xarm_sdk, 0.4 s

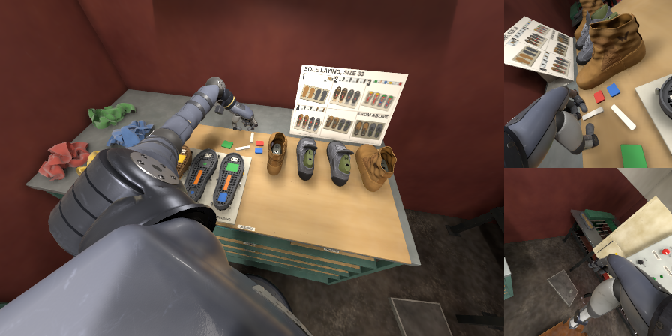R 423 -421 364, 0 0 -100, 91 -42 0, 96, tips 15 -12 123, 21 106 124, 4 106 125, -13 107 122, -28 104 102. L 530 520 69, -3 -1 -100, -73 69 1, 13, tips 17 -27 106, 17 -66 107, 6 -43 74, -10 -40 66, -22 -39 59. Base. Head 45 53. Camera 103 52 642, 42 42 -80, 70 -71 0
right.set_servo_cartesian([422.6, -421.2, 364.0, 179.8, 0.1, 64.9])
right.set_gripper_position(850)
right.move_thumb(15.0, -12.0, 123.1)
right.move_index(21.1, 105.7, 124.2)
right.move_middle(4.0, 106.2, 125.3)
right.move_ring(-12.5, 106.7, 121.6)
right.move_little(-28.1, 104.4, 102.2)
left.set_servo_cartesian([529.6, 519.9, 68.5, 179.2, -1.6, -133.4])
left.set_gripper_position(114)
left.move_thumb(16.9, -26.9, 106.4)
left.move_index(17.4, -66.4, 107.4)
left.move_middle(6.2, -43.1, 74.1)
left.move_ring(-10.1, -39.8, 65.9)
left.move_little(-21.7, -38.9, 59.3)
base.move(0.0, 0.0, 0.0)
head.move(44.7, 53.4)

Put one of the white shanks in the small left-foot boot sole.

right.set_servo_cartesian([422.4, -421.2, 363.9, 179.9, 0.1, 64.9])
right.move_thumb(14.9, -11.9, 123.1)
left.set_servo_cartesian([564.7, 508.9, 38.9, 179.8, -0.3, -139.0])
left.set_gripper_position(111)
left.move_thumb(17.0, -27.7, 106.4)
left.move_index(17.4, -67.0, 107.3)
left.move_middle(6.6, -43.4, 74.2)
left.move_ring(-10.3, -40.8, 65.5)
left.move_little(-21.4, -38.9, 59.8)
